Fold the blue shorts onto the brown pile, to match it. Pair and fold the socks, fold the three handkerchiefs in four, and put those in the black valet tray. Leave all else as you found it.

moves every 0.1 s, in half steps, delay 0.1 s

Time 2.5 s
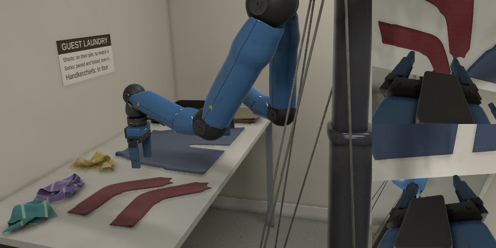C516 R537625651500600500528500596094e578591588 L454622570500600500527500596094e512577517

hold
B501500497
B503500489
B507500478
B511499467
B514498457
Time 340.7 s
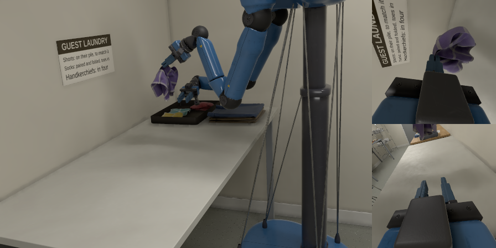C516 R487611762462524411408500540035e574591767 L470558718424557530553582479002e542593670

hold
hold
hold
hold
hold
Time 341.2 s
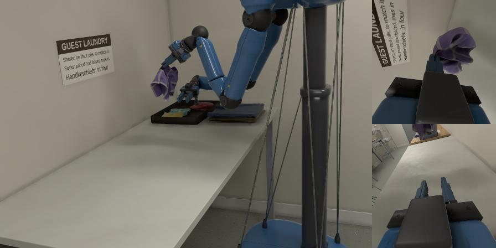C516 R487611762462524411408500540035e574591767 L470558718424557530553582479002e542593670

hold
hold
hold
hold
hold
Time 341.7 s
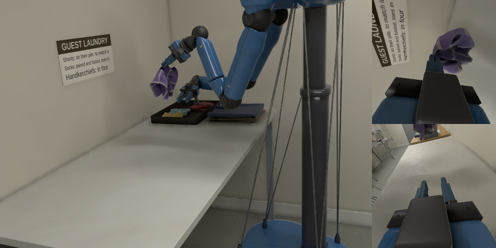C516 R487611762462524411408500540035e574591767 L470558717424557530553582479002e542593670

hold
hold
hold
hold
hold
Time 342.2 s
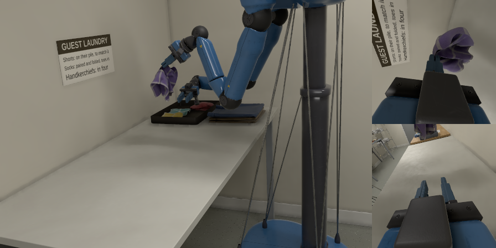C516 R487611762462524411408500540035e574591767 L470558717424557530553582479002e542593670

hold
hold
hold
hold
hold
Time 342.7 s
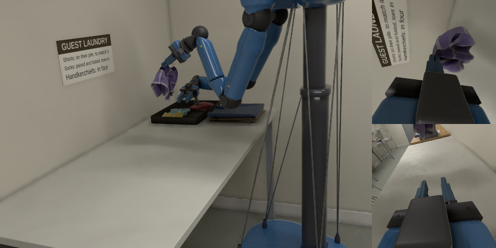C516 R487611762462524411408500540035e574591767 L470558717424557530553582479002e542593670

hold
hold
hold
hold
hold
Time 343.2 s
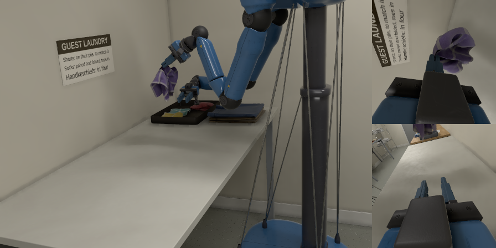C516 R487611762462524411408500540035e574591767 L470558717424557530553582479002e542593670

hold
hold
hold
hold
hold
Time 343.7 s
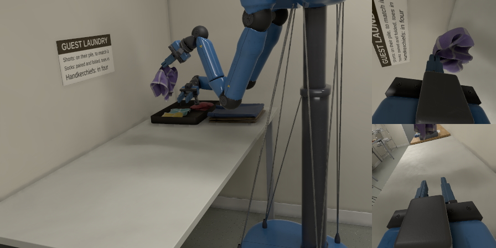C516 R487611762462524411408500540035e574591767 L470558717424557530553582479002e542593670

hold
hold
hold
hold
hold
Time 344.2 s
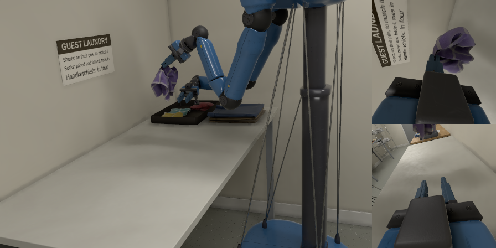C516 R487611762462524411408500540035e574591767 L470558717424557530553582479002e542593670

hold
hold
hold
hold
hold
hold
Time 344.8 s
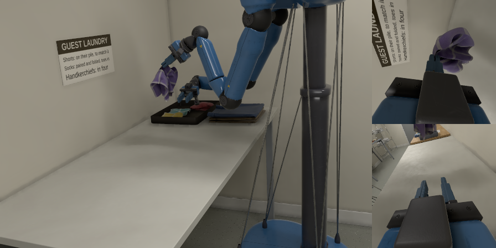C516 R487611762462524411408500540035e574591767 L470558717424557530553582479002e542593670

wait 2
R505498495498504500500
R510494488498510502500
R514490481496518503500
R519486476495522503500
R520486469493524504500
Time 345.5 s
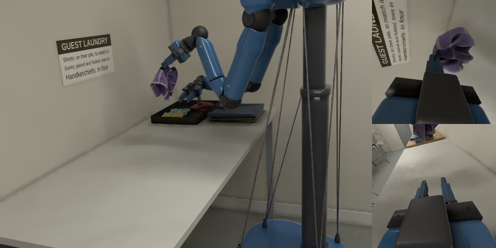C516 R489610759453522415413500548035e580595762 L469558717424557530553582479002e542593670

R517484466493528506500
R515482464493528506500
R515480464493528506500
R513480463493528506500
R510480459495528505500
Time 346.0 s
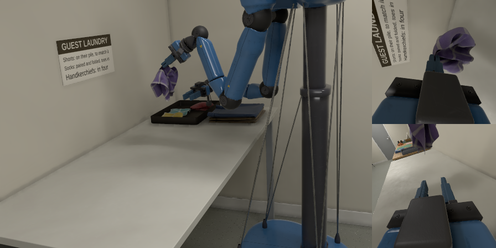C516 R494605749431515429428500570035e599601748 L470558717424557530553582479002e542593670

R506478458495528505500
R505478456495528505500
R504478458497526505500
R500480461497524505500
R500484469499520504500
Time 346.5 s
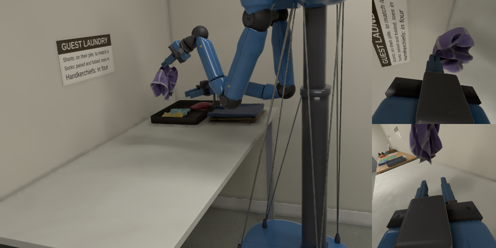C516 R495599738415509449449500586035e617601737 L470558717424557530553582479002e542593670

R500488480498512502500
R500494490498506502500
hold
hold
hold
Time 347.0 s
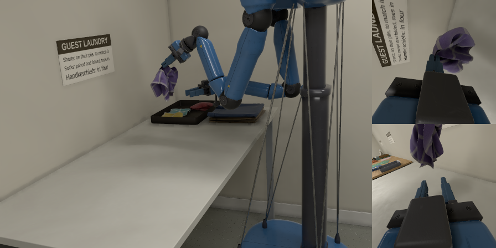C516 R495597734410507456456500590035e624600737 L470558717424557530553582479002e542593670

hold
hold
R496500501498494500500
R492500502498488502503
R487502505497482505500
R481502508493476507497
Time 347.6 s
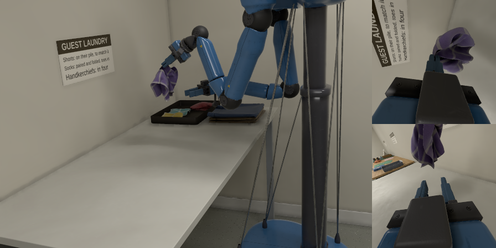C516 R495597734412506452452500588035e622601737 L470558717424557530553582479002e542593670

R479500508493474507500
R479500508494472509492
R479500508494470509500
R479500508493468507500
R478500504493470507500
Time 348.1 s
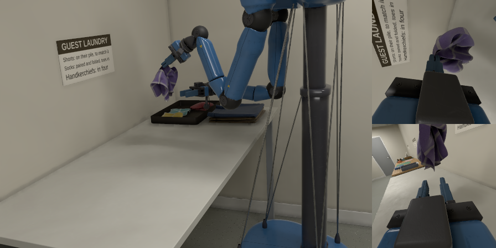C516 R489597736427496431431501573030e604602743 L470558717424557530553582479002e542593670

R475498499491470508496
R473496487491470506500
R468496476491472506500
R471494469493480504500
R476492464496488503500
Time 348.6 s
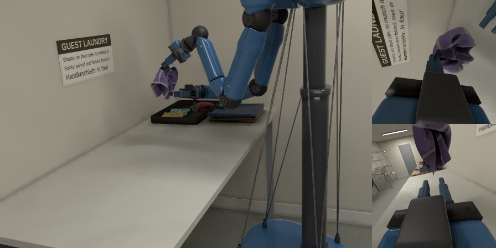C516 R482597734450485415413500550026e584598752 L470558717424557530553582479002e542593670

R480492461
R482492461500498500497
R487494468
R489496478
R494498489
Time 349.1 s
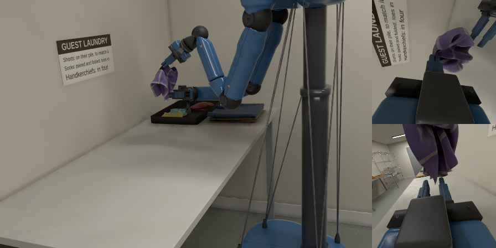C516 R476595725456482412411500545026e577596751 L470558717424557530553582479002e542593670

hold
hold
R502498500
hold
hold
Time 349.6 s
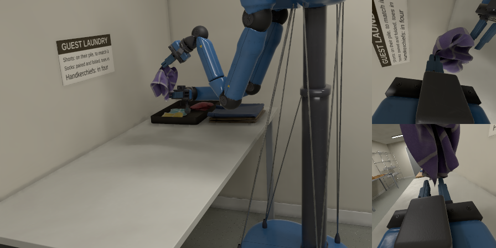C516 R475595723456482412411500545023e577596751 L470558717424557530553582479002e542593670

hold
R500500500
hold
hold
hold
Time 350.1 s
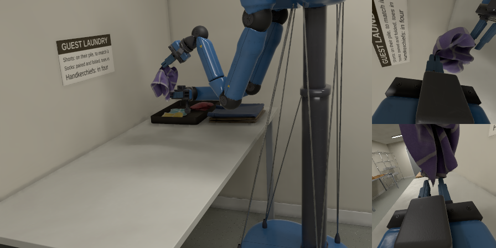C516 R475595723456482412411500545023e577596751 L470558717424557530553582479002e542593670

hold
hold
hold
hold
hold
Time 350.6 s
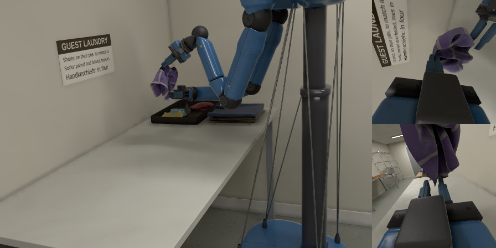C516 R475595723456482412411500545023e577596751 L470558717424557530553582479002e542593670

R500500500502500500487
R500500500502502500476
hold
hold
hold
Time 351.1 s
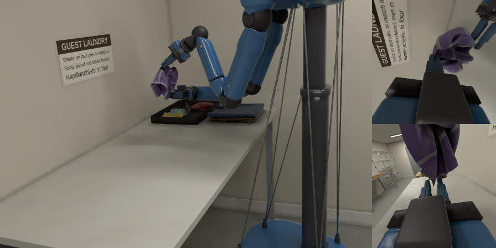C516 R475595723455483412411500546011e578596751 L470558717424557530553582479002e542593670

hold
hold
hold
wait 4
R503498505504502501500 L502500500
R506498511510504500500 L502502500
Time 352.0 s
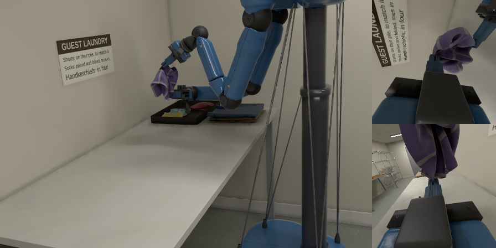C516 R475595723455483412411500546001e578596751 L470558717424557530553582479002e542593670

R510498518518506498500 L504504499500502498500
R513496522524508499500 L504506499
R514494526527508501500 L504506499502502498500
R514494528529510500500 L506508499501502496500
R514492528531510500500 L506508499501502496500
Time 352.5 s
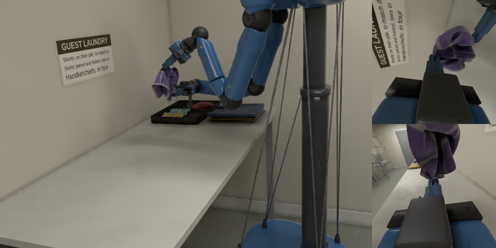C516 R478594727450497413414493550001e582598751 L470559717425558531554581478002e543594669

R515492525531510500500 L506510501
R515492525528510498500 L506510501500502498500
R514490526528510498500 L506510501500504498500
R514490526531510500500 L504510501501502496500
R514492526531510500500 L505512503501502496500
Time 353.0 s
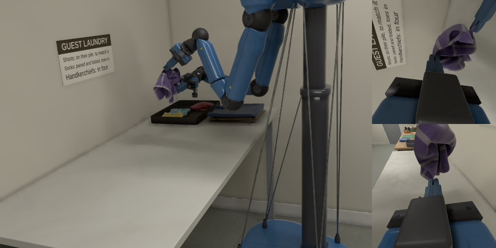C516 R482592735442521421419478554001e587599750 L472562717427560533556580478002e544595667

R511490524531510500500 L507512503
R513488524531510500500 L507512503502502498500
R513488524528510498500 L507512503502502498500
R513490522528510498500 L507512503501502496500
R513490522531510500500 L509514504
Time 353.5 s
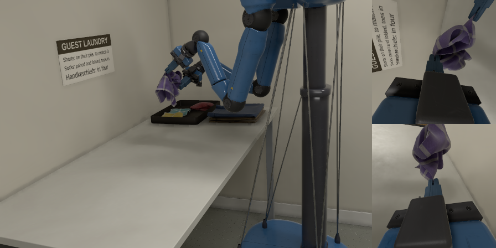C516 R486589743435544439424462553001e589599750 L473566718430562535558579477002e546596665

R511488522531510500500 L507514505500504498500
R511488522530510498500 L507514505500504498500
R513488522530510498500 L507514505501502496500
R513486522529510500500 L509514506
R511486522529510500500 L509514506502502498500
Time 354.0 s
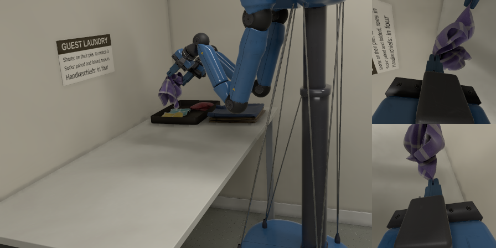C516 R488586748431559458428449548001e589599749 L475569719432563537559577476002e547597663

R510486520531510500500 L507516507502502498500
R512486520531510500500 L507518507499502496500
R510486520530510498500 L509516506499504496500
R510486518530510498500 L509516506
R510486516529508500500 L508516509502502498500
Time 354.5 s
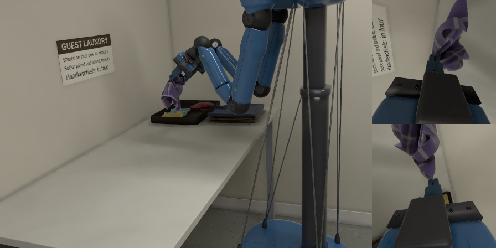C516 R492583754428567483433437538001e588599747 L477574721435565539561575476002e550598661

R509486514524508499500 L508514509
R506490511518508498500 L507510507502502498500
R504492507514504499500 L505508505
R501496506508502500500
R500498502
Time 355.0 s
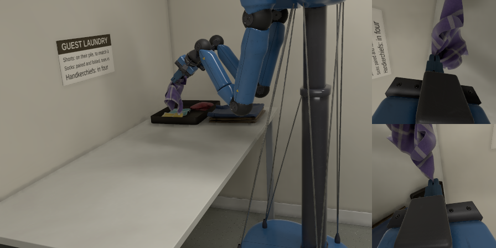C516 R494579759428569505434430527001e587599746 L479578723437566541562574475002e552598659

hold
hold
hold
hold
L500500502
hold
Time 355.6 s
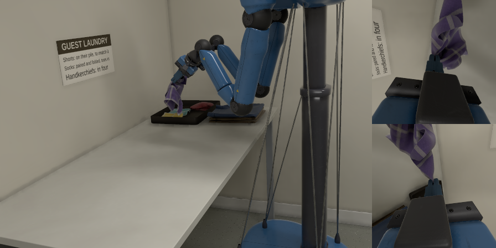C516 R494579759428569506435429527001e587599745 L480578723437566541562574475002e552598659

hold
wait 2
L499498496500500500508
L498498492
L498500490
L496500489
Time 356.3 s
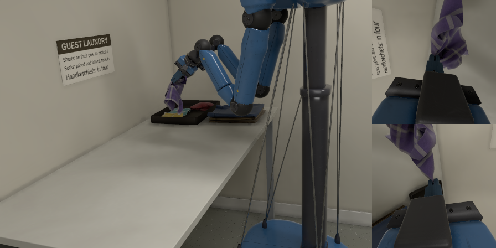C516 R494579759428569506435429527001e587599745 L479578723437566541562574475002e552599659

L496500489
L496500489
L496500491
L496498491
L496498489
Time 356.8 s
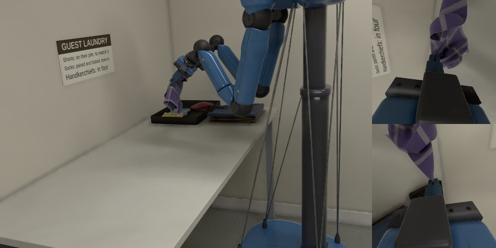C516 R494579759428569506435429527001e587599745 L478578720437566541562574475002e552599658

L496500489
L496500489
L498500488
L498500490
L496498491
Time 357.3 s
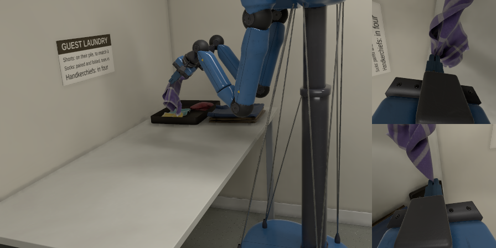C516 R494579759428569506435429527001e587599745 L477578717437566541562574475002e552599656

L496498489
L496500489
L496500489
L496500489
L496500489
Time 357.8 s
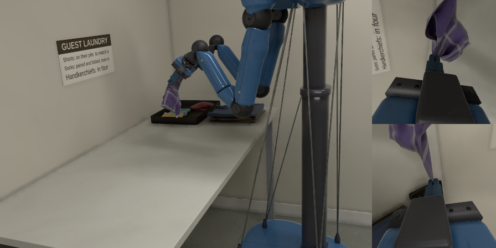C516 R494579759428569506435429527001e587599745 L476578714437566541562574475002e552599655

L496498489
L496498489
L496500489
L496500489
L495500487
